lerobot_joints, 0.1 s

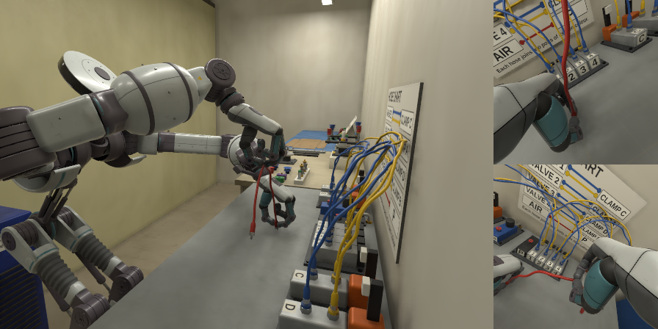R joints 142 43 -83 100 71 -84 57, 829 -145 251, 5 0 -100, 100 0 5, 0, tips 24 47 134, 28 66 136, 9 56 79. L joints 119 37 -81 102 55 -70 64, 835 19 17, 2 -13 -99, -99 13 -3, 0, tips 24 -43 132, 28 -70 135, 9 -54 80. Torso joints 279. Base. Camera 1027 -892 433, -30 93 -22, 95 32 1
{"right_j1.pos": 142.0, "right_j2.pos": 43.1, "right_j3.pos": -83.1, "right_j4.pos": 99.9, "right_j5.pos": 71.0, "right_j6.pos": -83.7, "right_j7.pos": 56.7, "right_grip.pos": 0, "right_thumb_x.pos": 24.1, "right_thumb_y.pos": 46.8, "right_thumb_z.pos": 134.0, "right_index_x.pos": 27.6, "right_index_y.pos": 66.2, "right_index_z.pos": 136.0, "right_middle_x.pos": 9.0, "right_middle_y.pos": 56.0, "right_middle_z.pos": 78.6, "left_j1.pos": 119.1, "left_j2.pos": 36.6, "left_j3.pos": -81.3, "left_j4.pos": 102.3, "left_j5.pos": 54.9, "left_j6.pos": -69.6, "left_j7.pos": 63.9, "left_grip.pos": 0, "left_thumb_x.pos": 24.1, "left_thumb_y.pos": -42.6, "left_thumb_z.pos": 132.4, "left_index_x.pos": 27.9, "left_index_y.pos": -69.8, "left_index_z.pos": 134.9, "left_middle_x.pos": 8.7, "left_middle_y.pos": -54.0, "left_middle_z.pos": 79.9, "t1.pos": 279.2, "forward.pos": 0.0, "left.pos": 0.0, "turn_left.pos": 0.0}

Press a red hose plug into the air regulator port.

{"right_j1.pos": 142.0, "right_j2.pos": 43.1, "right_j3.pos": -83.1, "right_j4.pos": 99.9, "right_j5.pos": 71.0, "right_j6.pos": -83.7, "right_j7.pos": 56.7, "right_grip.pos": 0, "right_thumb_x.pos": 25.1, "right_thumb_y.pos": 55.4, "right_thumb_z.pos": 129.6, "right_index_x.pos": 29.4, "right_index_y.pos": 57.3, "right_index_z.pos": 131.0, "right_middle_x.pos": 9.0, "right_middle_y.pos": 55.5, "right_middle_z.pos": 78.8, "left_j1.pos": 119.1, "left_j2.pos": 36.6, "left_j3.pos": -81.3, "left_j4.pos": 102.3, "left_j5.pos": 54.9, "left_j6.pos": -69.6, "left_j7.pos": 63.9, "left_grip.pos": 0, "left_thumb_x.pos": 25.3, "left_thumb_y.pos": -51.3, "left_thumb_z.pos": 128.1, "left_index_x.pos": 29.4, "left_index_y.pos": -60.1, "left_index_z.pos": 129.7, "left_middle_x.pos": 9.1, "left_middle_y.pos": -54.7, "left_middle_z.pos": 79.0, "t1.pos": 279.2, "forward.pos": 0.1, "left.pos": 0.1, "turn_left.pos": 0.0}
